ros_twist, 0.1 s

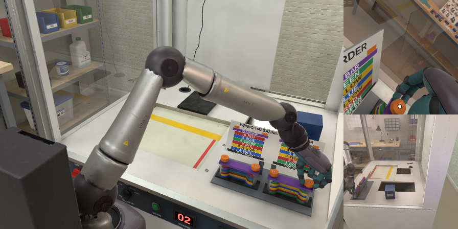R 459 -472 88, 0 0 -100, 13 -99 0, 19, tips 11 29 124, 24 63 125, 6 65 125, -10 41 57, -21 41 52. Base. Camera -337 -417 693, 78 40 -49, 46 -89 1

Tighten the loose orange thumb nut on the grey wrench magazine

twist: {linear: {x: 0.000, y: 0.000, z: 0.000}, angular: {x: 0.03, y: -0.01, z: -1.03}}
gripper: {position: 0.004}
thumb: {thumb_x: 0.013, thumb_y: 0.031, thumb_z: -0.013}
index: {index_x: -0.003, index_y: -0.012, index_z: -0.001}
middle: {middle_x: 0.000, middle_y: -0.016, middle_z: -0.011}
ring: {ring_x: 0.000, ring_y: 0.000, ring_z: 0.000}
little: {little_x: 0.000, little_y: 0.000, little_z: 0.000}
cmd_vel: {linear: {x: 0.000, y: 0.000}, angular: {z: 0.00}}
